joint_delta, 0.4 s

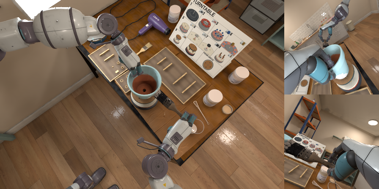R joints 62 41 -69 118 -22 -67 88, 740 -63 983, 67 11 -73, 74 -7 67, 14, tips 21 42 152, 33 76 154, 8 77 153. L joints 98 57 -87 85 -55 61 106, 733 270 993, 7 -12 -99, -3 99 -12, 1, tips 22 -47 153, 33 -68 154, 10 -68 153. Torso joints 508. Base. Camera 513 -40 1695, 22 26 -94, 73 -68 -1

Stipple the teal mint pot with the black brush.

R494514507502501513505486t504519493i499489496m500491497 L500500500500500500500499t504471488i497516493m498512494 B500500500
